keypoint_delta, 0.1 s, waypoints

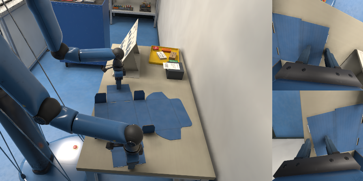R 20 782 402, -1 100 8, -17 -8 98, 48. L -71 782 922, 1 100 -8, -17 8 98, 48. Base. Camera 1677, 4 67 75, 100 -6 0

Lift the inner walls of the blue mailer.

R498502511 L502503489500499500500499500 B501499500
